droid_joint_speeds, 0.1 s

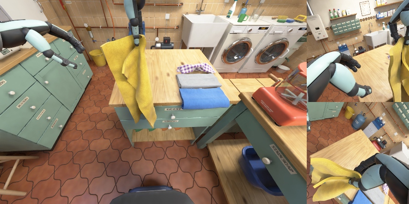R joints 139 40 -77 79 136 -114 103, 522 23 1138, -17 -1 -99, 98 7 -17, 2, tips 15 31 104, 19 45 105, 3 47 104. L joints 96 101 -48 128 108 -57 88, 494 183 1111, 19 -56 -80, -97 1 -23, 48, tips 12 -9 104, 18 -70 105, 3 -69 105. Torso joints 139. Base. Head -3 34. Camera 221 -3 1241, 64 -4 -77, -5 -100 2

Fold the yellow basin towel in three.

[0.00, 0.00, 0.00, 0.00, 0.00, 0.00, 0.00, 1.00, 0.000, 0.000, 0.000, 0.000, 0.000, 0.000, 0.000, 0.000, 0.000, 0.41, -0.25, 0.03, -0.02, 0.17, -0.69, 1.06, 0.41, 0.000, 0.000, 0.000, 0.000, 0.000, 0.000, 0.000, 0.000, 0.000, 0.000, 0.000, 0.000, 0.00, 0.00, 0.00]
